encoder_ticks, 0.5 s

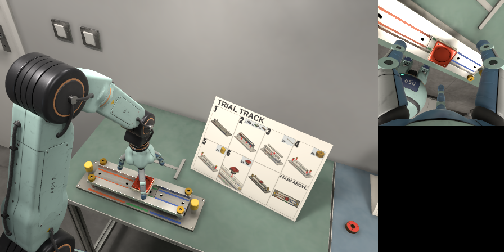R joints 10 13 128 2 34 79, 360 -63 130, 0 0 -100, -1 -100 0, 142, tips 0 -80 147, 70 41 146, -70 41 147. Torso joints 312. Base. Camera -194 -376 1011, 67 20 -71, 34 -94 6
2162,2195,3506,2068,2434,2946,142,0,-80,147,70,41,146,-70,41,147,312,0,0,2048

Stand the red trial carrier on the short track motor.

2223,2102,3476,2070,2563,2887,142,0,-82,147,71,41,146,-71,41,147,312,0,0,2048
